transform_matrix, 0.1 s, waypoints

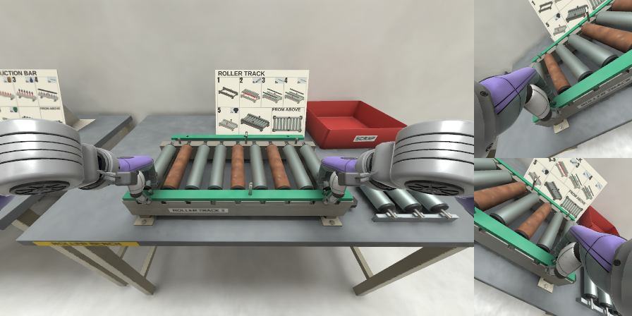R 448 -210 893, 0 0 -100, 100 0 0, 10, tips 15 29 124, 15 64 126, 7 44 65, -10 42 58. L 448 209 895, 0 0 -100, -100 -1 0, 11, tips 15 -29 124, 15 -64 126, 6 -44 66, -10 -41 58. Base. Head 0 39. Camera 203 0 1202, 78 0 -63, 0 -100 0
right matrix: 0.000 1.000 0.001 0.448 1.000 0.000 0.000 -0.210 0.000 0.001 -1.000 0.893; gripper: 0.010; thumb: 0.015 0.029 0.124; index: 0.015 0.064 0.126; middle: 0.007 0.044 0.065; ring: -0.010 0.042 0.058
left matrix: 0.006 -1.000 0.004 0.448 -1.000 -0.006 0.004 0.209 -0.004 -0.004 -1.000 0.895; gripper: 0.011; thumb: 0.015 -0.029 0.124; index: 0.015 -0.064 0.126; middle: 0.006 -0.044 0.066; ring: -0.010 -0.041 0.058
base: 0.000 0.000 0.000
head: 0.001 0.678

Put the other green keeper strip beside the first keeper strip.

right matrix: -0.010 1.000 0.002 0.448 1.000 0.010 -0.001 -0.210 -0.001 0.002 -1.000 0.897; gripper: 0.000; thumb: 0.016 0.047 0.119; index: 0.018 0.046 0.120; middle: 0.007 0.045 0.064; ring: -0.010 0.042 0.057
left matrix: 0.009 -1.000 0.003 0.447 -1.000 -0.009 -0.002 0.209 0.002 -0.003 -1.000 0.899; gripper: 0.000; thumb: 0.016 -0.045 0.119; index: 0.018 -0.045 0.119; middle: 0.006 -0.044 0.063; ring: -0.010 -0.042 0.056
head: 0.001 0.675
